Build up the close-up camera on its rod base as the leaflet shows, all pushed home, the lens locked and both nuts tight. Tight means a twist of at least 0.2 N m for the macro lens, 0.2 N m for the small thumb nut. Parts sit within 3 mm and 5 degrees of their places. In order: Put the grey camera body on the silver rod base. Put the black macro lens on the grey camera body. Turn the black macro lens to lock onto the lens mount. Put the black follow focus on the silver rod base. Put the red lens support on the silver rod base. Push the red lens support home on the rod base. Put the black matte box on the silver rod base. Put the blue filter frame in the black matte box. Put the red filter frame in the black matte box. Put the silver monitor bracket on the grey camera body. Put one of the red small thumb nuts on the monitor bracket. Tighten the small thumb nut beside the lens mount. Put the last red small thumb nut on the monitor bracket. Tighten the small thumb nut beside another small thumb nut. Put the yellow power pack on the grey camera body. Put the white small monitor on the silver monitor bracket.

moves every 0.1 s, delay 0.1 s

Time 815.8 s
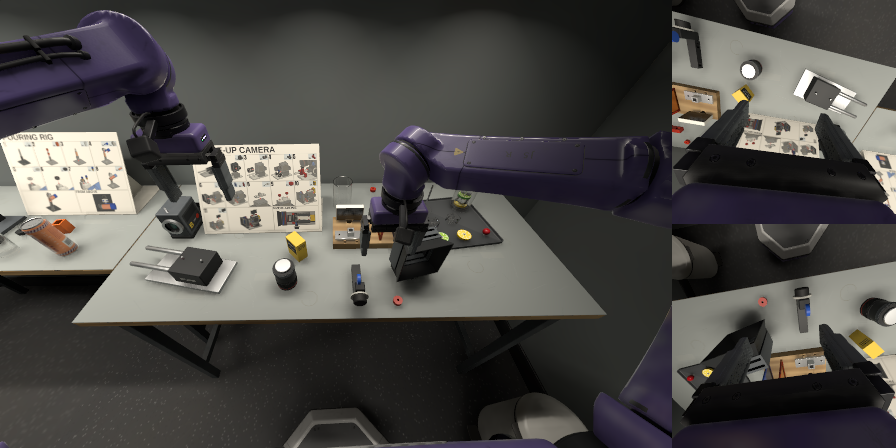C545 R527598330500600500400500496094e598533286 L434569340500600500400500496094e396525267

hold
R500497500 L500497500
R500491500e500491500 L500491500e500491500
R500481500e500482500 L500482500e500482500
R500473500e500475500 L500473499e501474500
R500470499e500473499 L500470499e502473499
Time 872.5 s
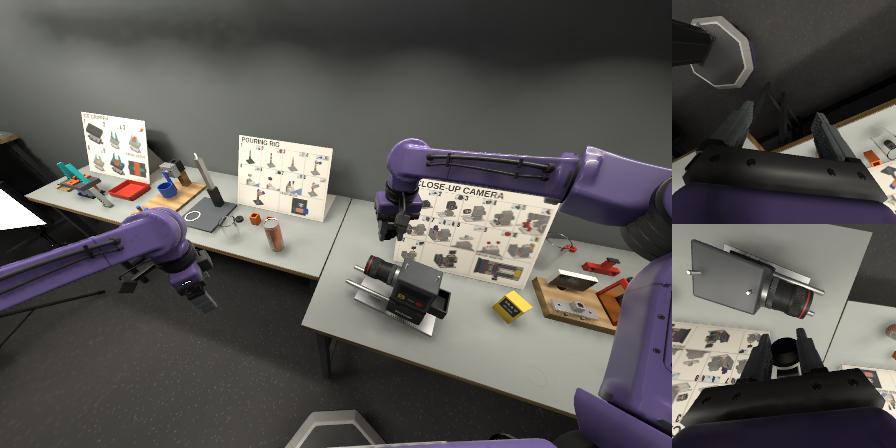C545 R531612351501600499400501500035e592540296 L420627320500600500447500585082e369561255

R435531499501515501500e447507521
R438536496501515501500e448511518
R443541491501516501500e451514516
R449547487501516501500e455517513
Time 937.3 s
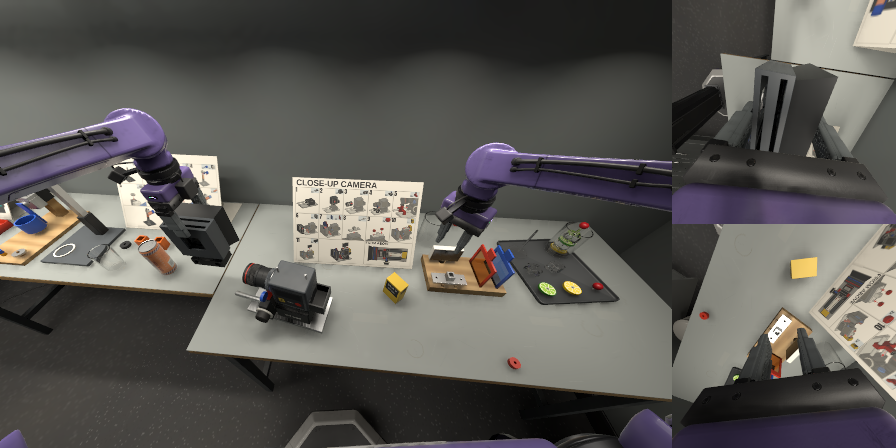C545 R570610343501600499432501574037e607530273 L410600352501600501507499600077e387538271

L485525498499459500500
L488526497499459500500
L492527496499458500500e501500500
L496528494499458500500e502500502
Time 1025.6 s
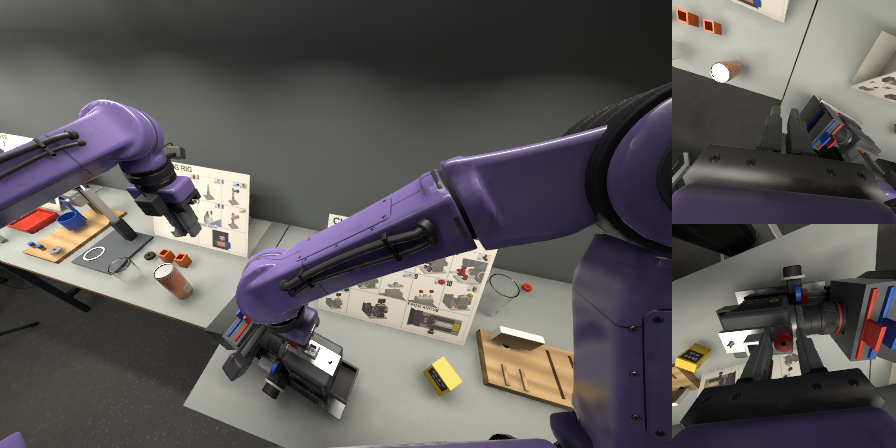C545 R479619290500600500408500538033e549518283 L420591337500600500599500487012e377551266

R500482499500497500504
R500483500500477500500
R500490500500454500500e515515523
R501497501500438500500e515525532
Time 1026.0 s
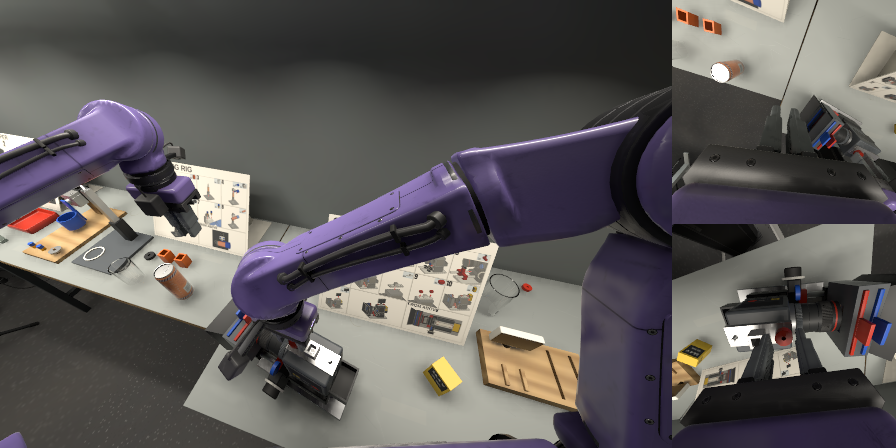C545 R479615290500600500405500531033e551517283 L420591337500600500599500487012e377551267

R500499501500433500500
R500500501500432500500e511531531
R500500500500432500500
R500500499500432500500e509534528
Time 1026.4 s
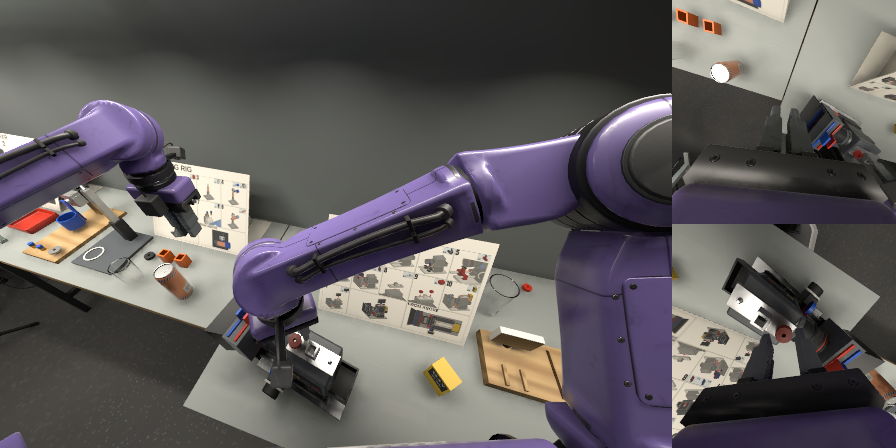C545 R479614290500600500412500453033e556527294 L420591337500600500599500487012e377551266

R501500500500432500500
R500500500500433500500e505535522
R500501501500433500500
R500501500500432500500e502537518
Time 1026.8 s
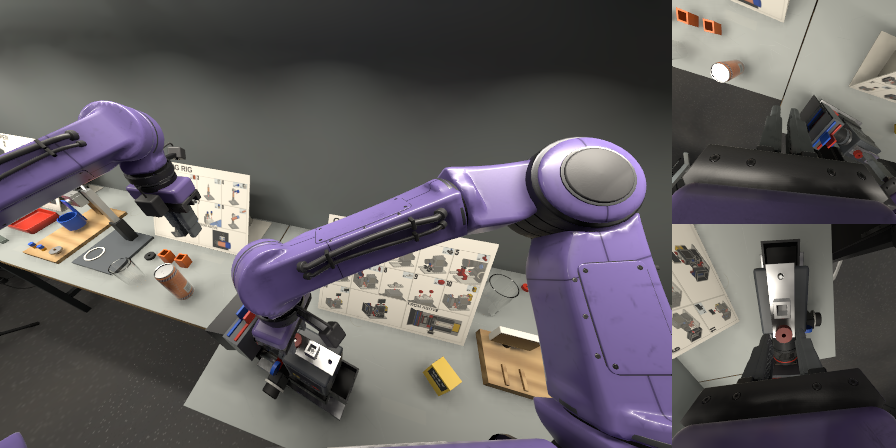C545 R479614290500600500478500402033e560539303 L420591337500600500599500487012e377551267

R500500499500432500500e501537516
R500500500500432500500
R500500500500432500500e500536512
R500501500500432500500
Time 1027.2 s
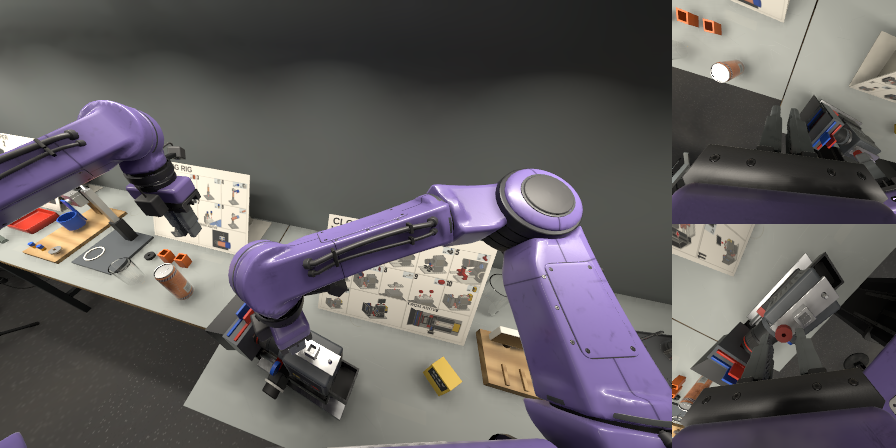C545 R479614290500600500559499419033e560552309 L420591337500600500599500487012e377551266

R500501500500432500500e496536508
R500500500500433500500e498536507
R500500500500433500500
R500500499500432501500e494536503
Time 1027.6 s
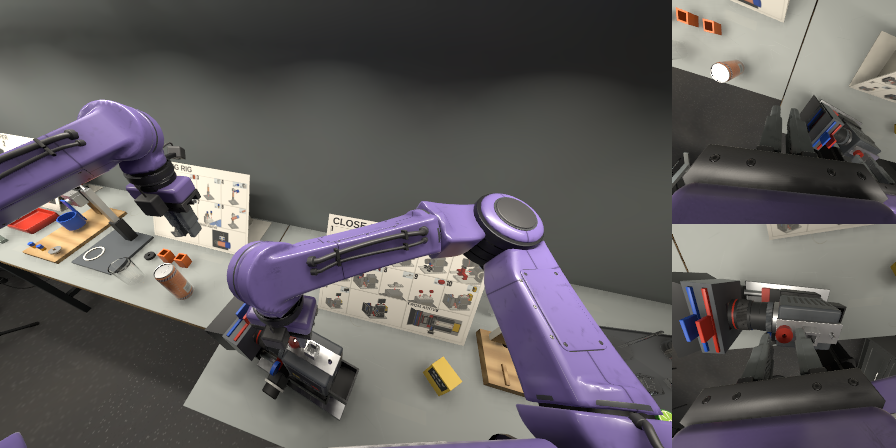C545 R479614290501600500600499492033e560565313 L420591337500600500599500487012e377551266

R500501499500432501500
R500500499500432500500e492536500
R501500500500432500500
R500500500500432500500
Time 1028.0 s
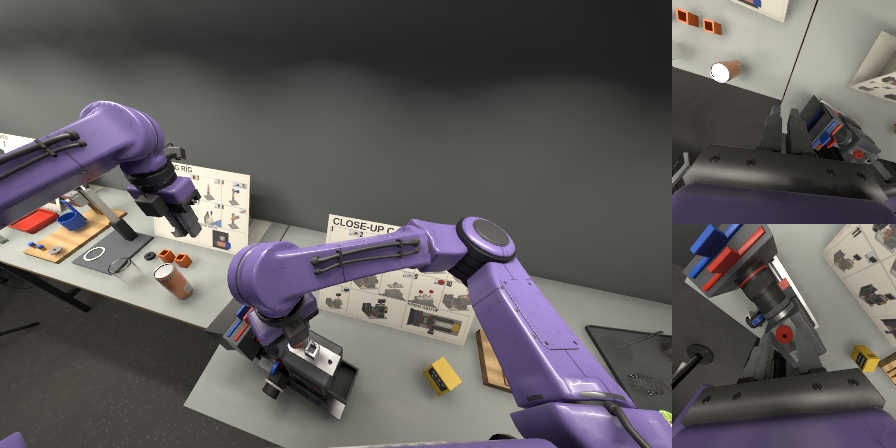C545 R479614290500600499571500570033e558578313 L420591337500600500599500487012e377551266

R500502500500436500500
R500508500500456500500e496519497
R500514499500479500500
R501515499
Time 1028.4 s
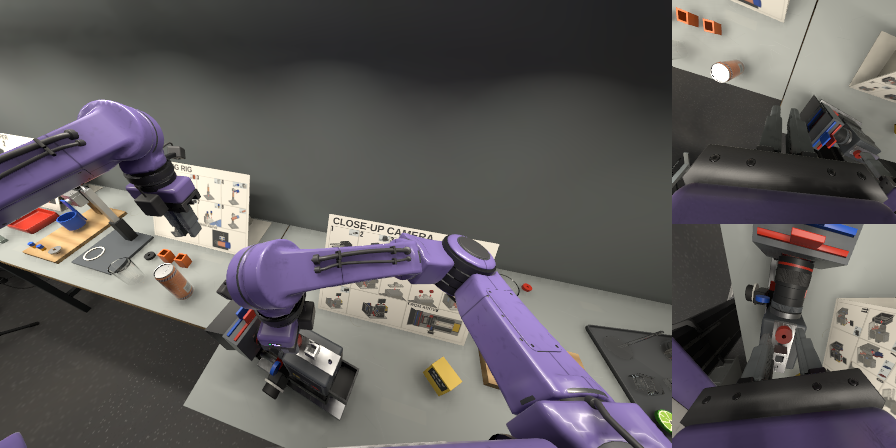C545 R479615290500600499502501600033e555587312 L420591337500600500599500487012e377551266

R501512500
R500507500
R500503500
hold
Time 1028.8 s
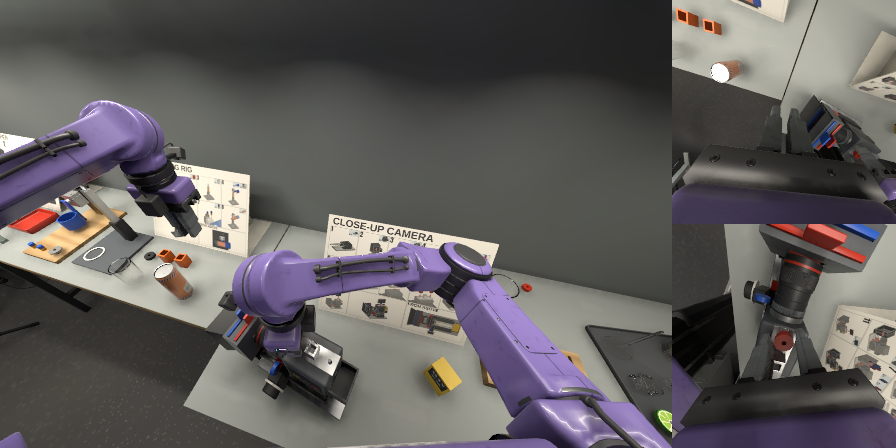C545 R479620290500600499498501600033e556591312 L420591337500600500599500487012e377551266

hold
R500500500500500500467
hold
hold
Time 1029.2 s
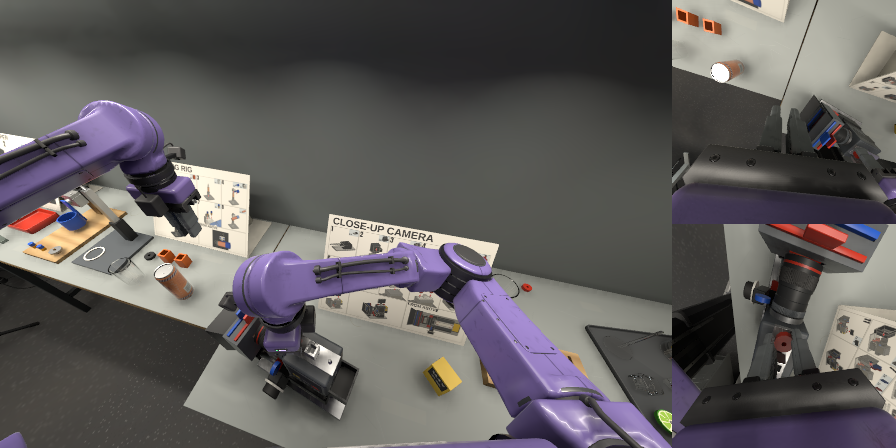C545 R479620290500600500498500600023e556591312 L420591337500600500599500487012e377551267

hold
R500500500500512500500
R500500500500535500500
R500500500501555500500e508475505
R500500500501565500500
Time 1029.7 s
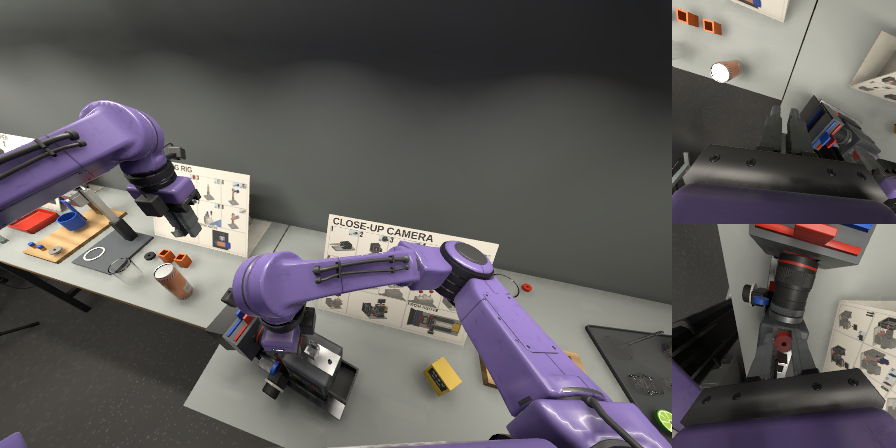C545 R479620290500600499514501599023e556589312 L420591337500600500599500487012e376551266

R500500500501568500500e506468503
R500500500500568499500
R500500499500568499500e503465500
R500500499500568499500e503466499
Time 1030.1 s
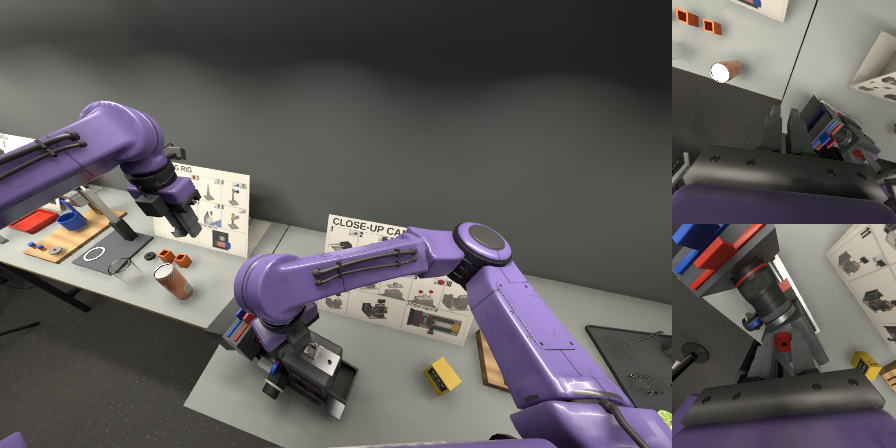C545 R479620290500600500582500557023e559578313 L420591337500600500599500487012e376551266

R500500499500568499500
R500500499500568499500e501465496
R500500499500568499500
R500500499500568499500e500467493
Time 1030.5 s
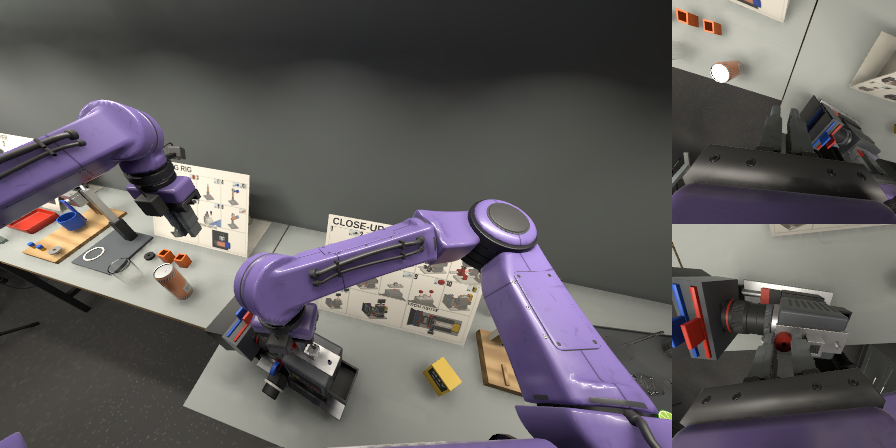C545 R479620290500600500597500475023e560565312 L420591337500600500599500487012e376551266

R500500499500568499500
R500500499500568499500e498467490
R500500499500568499500
R500500499500568499500e496466486
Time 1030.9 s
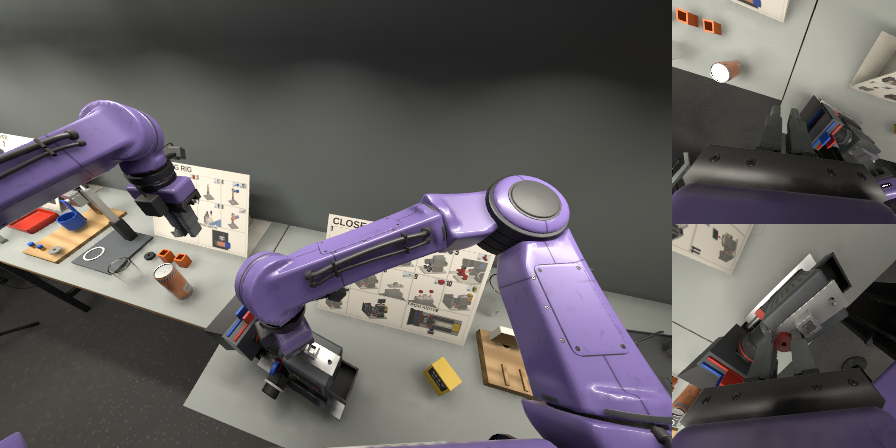C545 R479620290500600500544500410023e560552309 L420591337500600500599500487012e376551266

R500500499500568500500e495467484
R500500499500567500500
R500500499500567500500e492468481
R500500499500568499500
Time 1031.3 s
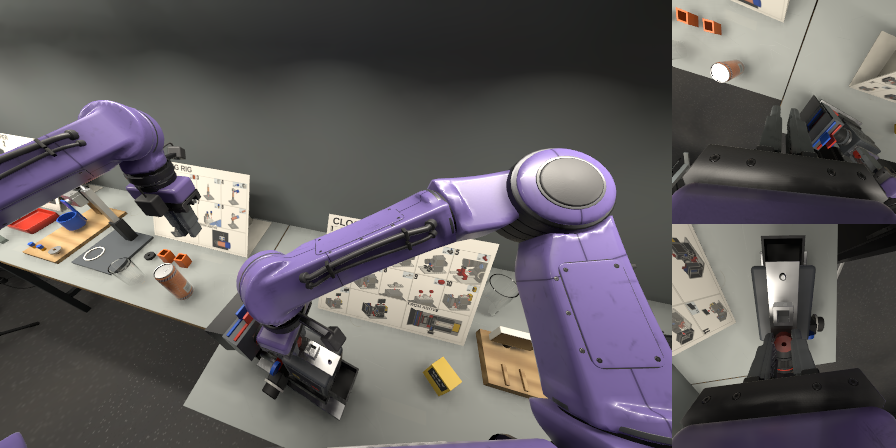C545 R479620290500600500461500408023e558540304 L420591337500600500599500487012e376551266

R500500499500568499500e489469477
R500500499500568499500
R500500499500568499500e487472472
R500500499500568499500
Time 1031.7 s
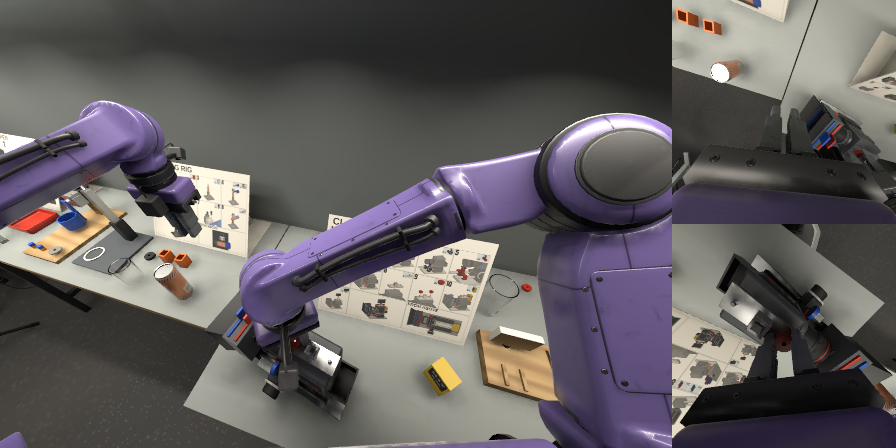C545 R479620290500600499405500469023e554528295 L420591337500600500599500487012e376551266

R500500500501555499500e487479475
R500500500501532500500
hold
hold
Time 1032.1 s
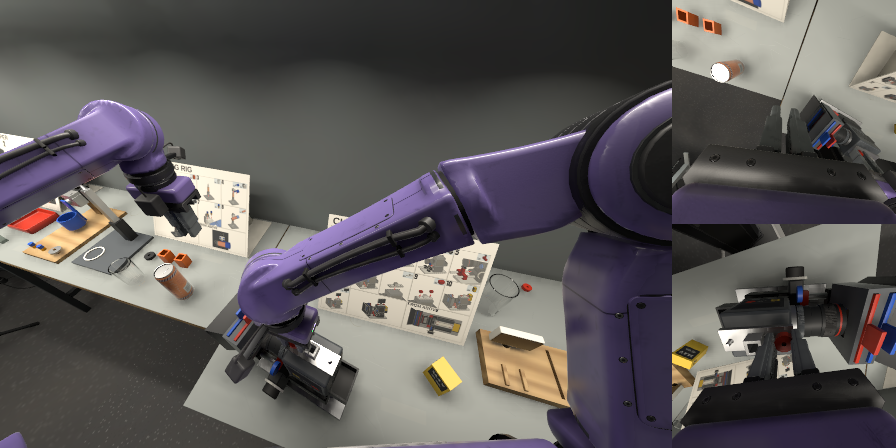C545 R479620290500600499407500536023e550520287 L420591337500600500599500487012e377551267

R500500500500500500500
hold
hold
R500500500500500500510
R500500500500500500506
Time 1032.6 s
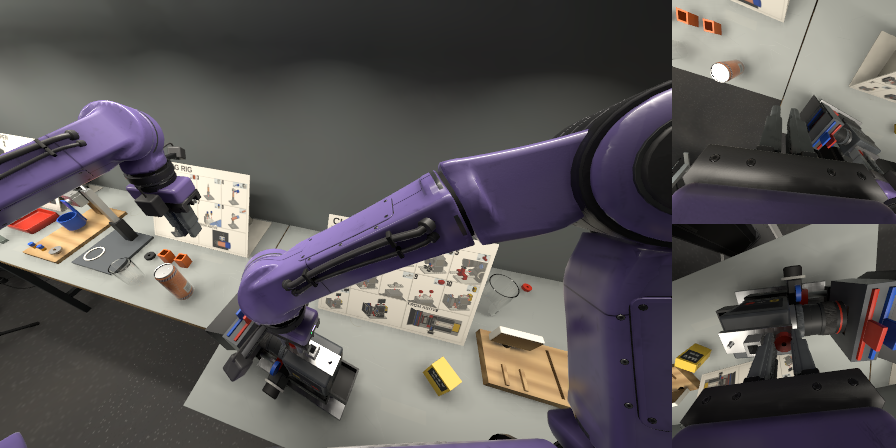C545 R479620290500600499408500538023e550520286 L420591337500600500599500487012e377551267

hold
hold
R500494499
R500485499
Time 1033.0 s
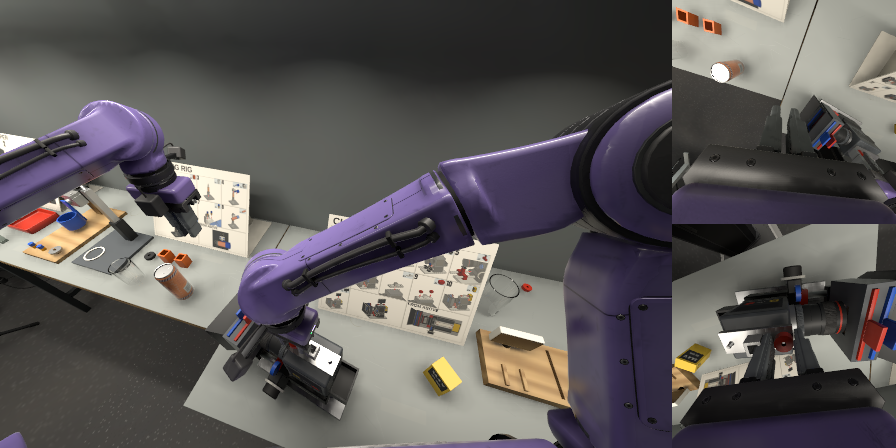C545 R479620290500600499408500538029e550520286 L420591337500600500599500487012e377551266

R500481500500487500504
R501486500500464500500e513511514
R501494500500444500500e514522526
R501499501500435500500e513529531
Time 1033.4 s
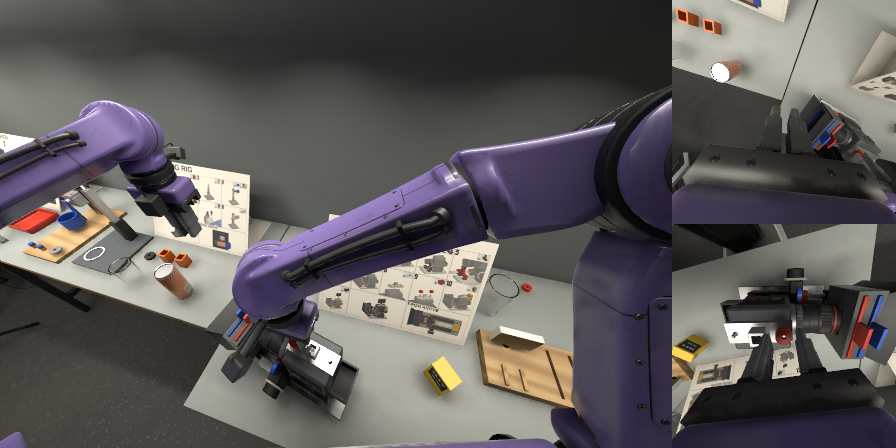C545 R479615290500600500403500522033e553520287 L420591337500600500599500487012e377551267

R500500501500433500500
R500500500500433500500e509532528
R500500500500432500500
R500500500500432500500e506535524
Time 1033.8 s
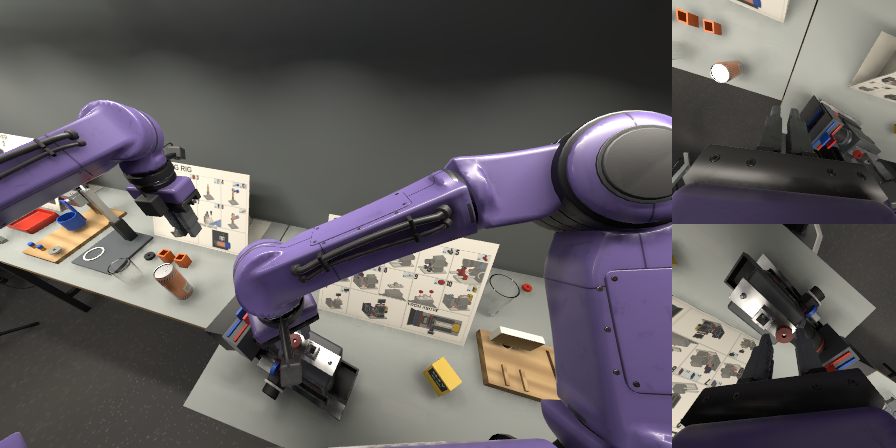C545 R479614290500600500418500443033e558531297 L420591337500600500599500487012e377551266

R500501500500432500500e505536521
R500500500500433500500e503536519
R500500500500433500500
R500500500500432500500e501535515
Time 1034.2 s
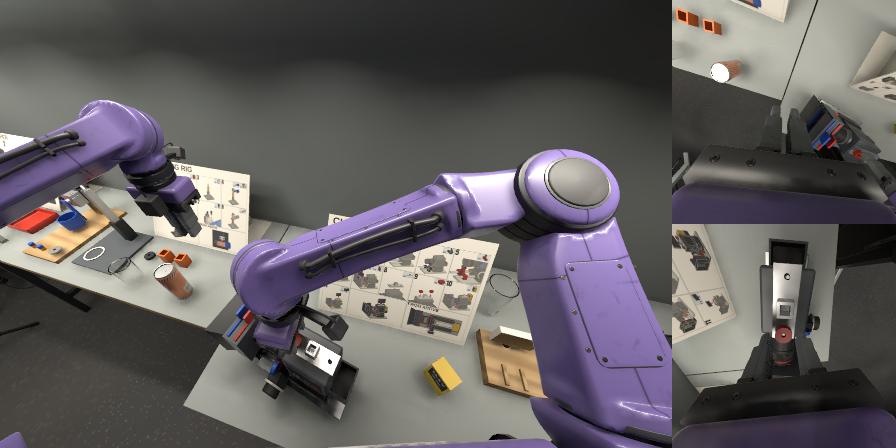C545 R479614290500600500489500401033e560544306 L420591337500600500599500487012e377551266

R500501500500432500500
R500501500500432500500e499538512
R500500500500433500500
R500500499500432500500e497537508
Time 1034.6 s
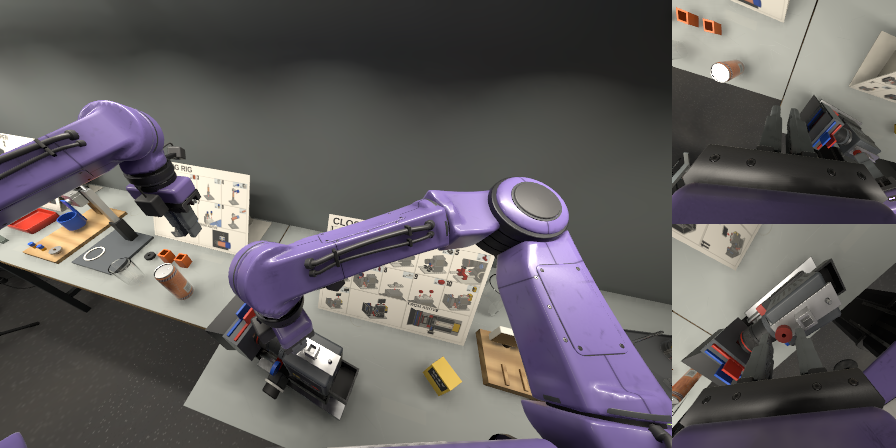C545 R479614290500600500568499427033e560556311 L420591337500600500599500487012e377551267

R500500500500432500500
R500500500500432500500e494536504
R500500500500433500500
R500500499500433500500e493536501
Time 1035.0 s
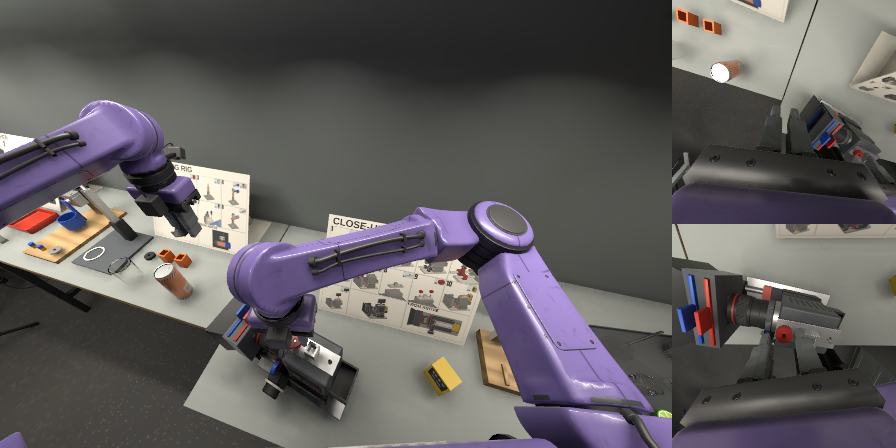C545 R479614290501600500600499503033e559569313 L420591337500600500599500487012e377551266

R500500500500432501500
R500501500500432501500e493535498
R500501500500432500500
R500500499500432500500e495516498
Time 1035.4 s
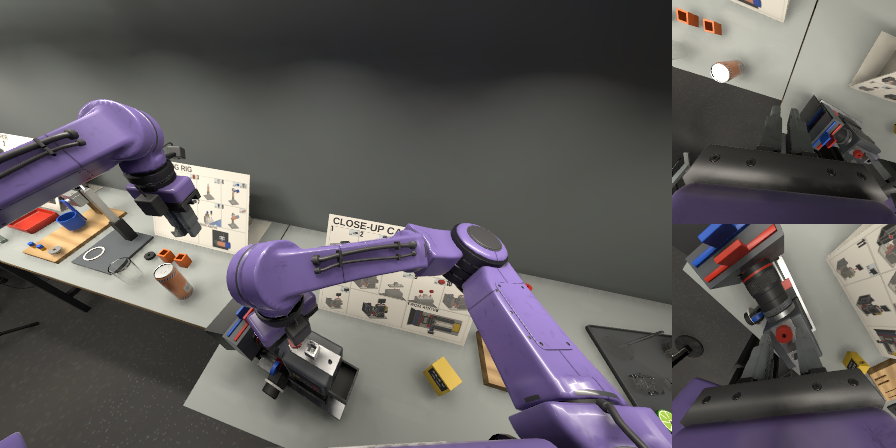C545 R479614290500600500563500577033e557581313 L420591337500600500599500487012e377551267

R500504500500445500500
R500511500500468500500
R501515500
R501514499
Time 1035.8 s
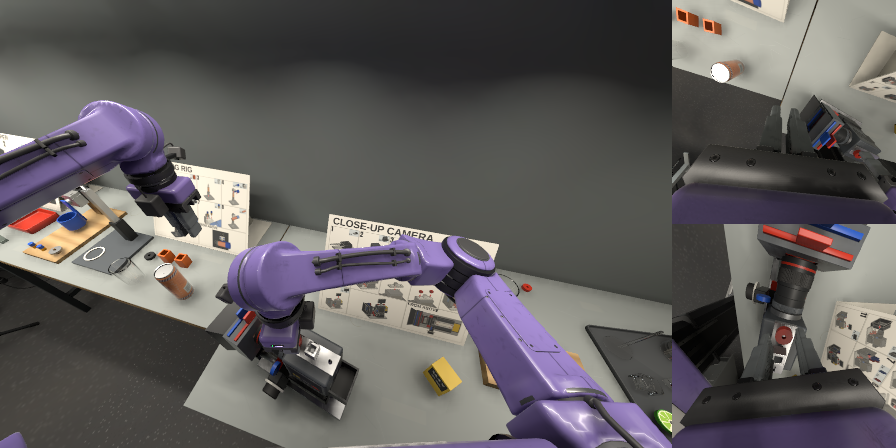C545 R479616290500600500499500600033e555588312 L420591337500600500599500487012e377551267

R501509499
R500505500
hold
hold
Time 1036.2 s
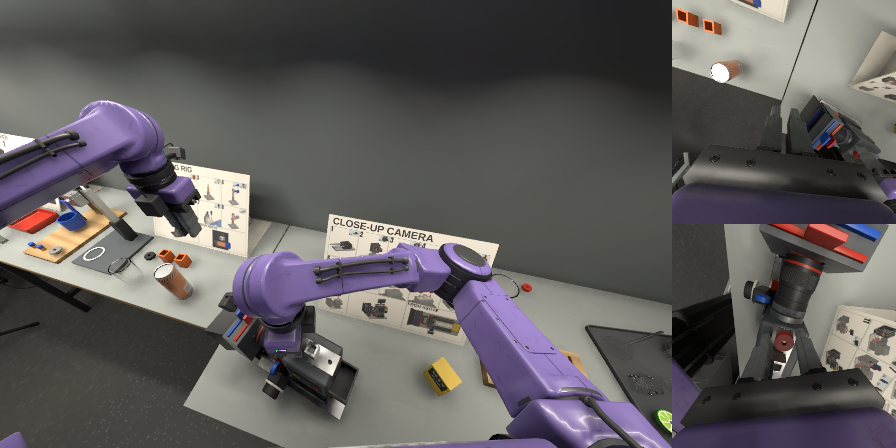C545 R479620290500600500497500600033e556592312 L420591337500600500599500487012e377551266

hold
R500500500500500500467
hold
hold
hold
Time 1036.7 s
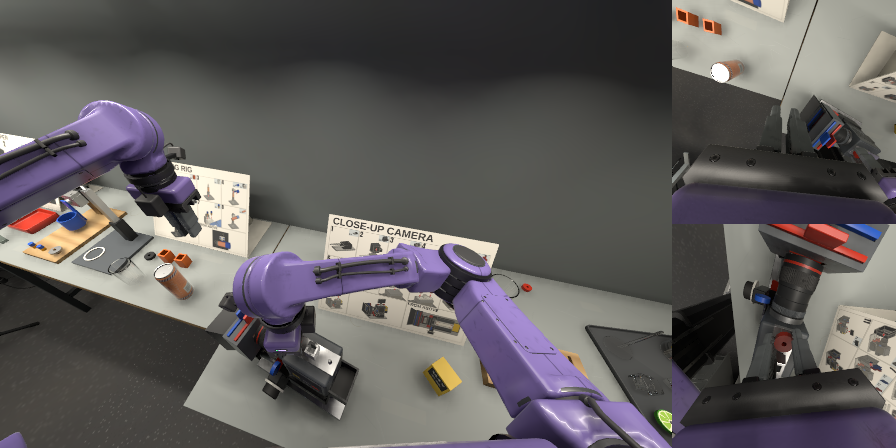C545 R479620290500600500498500600025e556592312 L420591337500600500599500487012e377551267

R500500500500504500500
R500500500500523500500
R500500500500546500500
R500500500500562500500e508470505
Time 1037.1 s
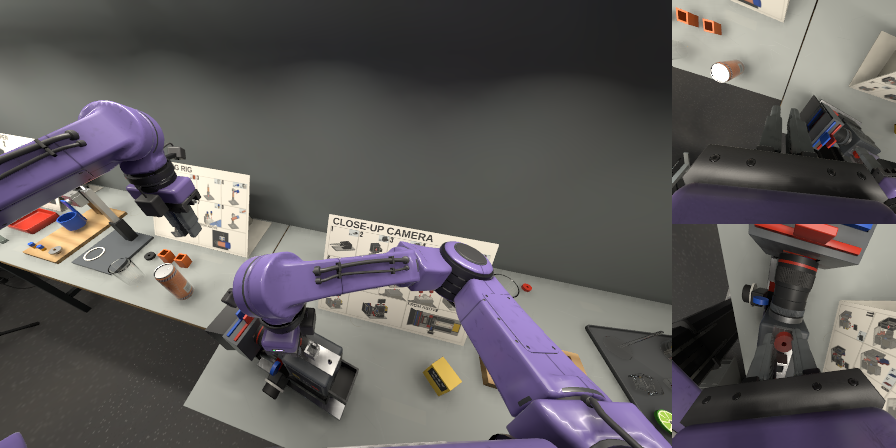C545 R479620290500600500514500599025e556591312 L420591337500600500599500487012e376551266

R500500500500567499500
R500500500500568499500e505465503
R500500500500568499500e504467501
R500500500501568499500
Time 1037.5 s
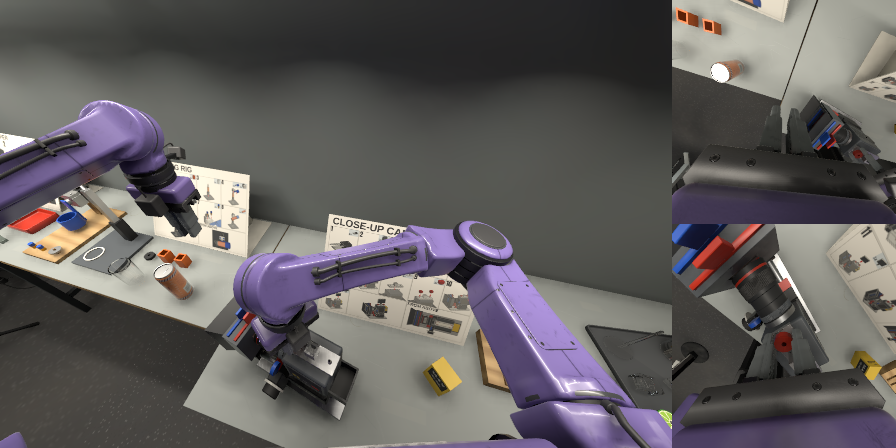C545 R479620290500600499583500556025e558578313 L420591337500600500599500487012e376551266

R500500500501568499500e503464498
R500500499501568499500e503465497
R500500499500568499500
R500500499500567499500e500464493
